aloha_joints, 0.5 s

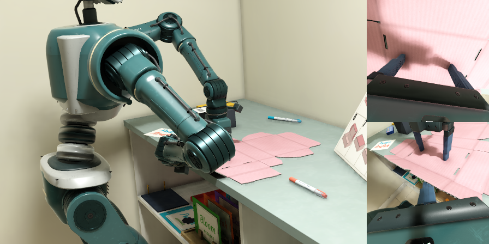R joints 27 59 -96 138 -36 -45 76, 273 -72 825, 62 60 -50, 70 -72 0, 0. L joints 101 4 -131 96 100 -49 78, 404 10 815, 0 0 -100, -10 -100 0, 110. Torso joints 392. Base. Camera -323 -1408 1338, 38 89 -25, 91 -41 -8
[1.768, 0.074, -2.290, 1.667, 1.743, -0.861, 1.357, 1.00, 0.478, 1.038, -1.678, 2.404, -0.632, -0.778, 1.323, 0.00, 0.392, 0.000, 0.000, 0.000]

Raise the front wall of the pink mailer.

[1.751, 0.073, -2.298, 1.661, 1.736, -0.849, 1.354, 1.00, 0.588, 1.040, -1.671, 2.418, -0.496, -0.767, 1.288, 0.00, 0.394, 0.000, 0.000, 0.000]
